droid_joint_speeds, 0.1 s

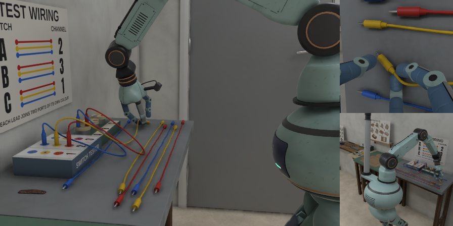R joints 17 49 85 -28 48 -58, 478 -257 23, -20 -34 -92, 43 81 -39, 21, tips 0 -38 146, 7 4 147, -7 4 147. Torso joints 278. Base. Camera 224 885 308, 13 -97 -22, -99 -14 0

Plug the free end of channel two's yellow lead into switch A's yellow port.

[-0.40, 0.40, -0.34, -0.93, 0.92, 0.90, 0.86, 0.000, 0.000, 0.000, 0.000, 0.000, 0.000, 0.000, 0.000, 0.000, 0.000, 0.000, 0.000, 0.00]
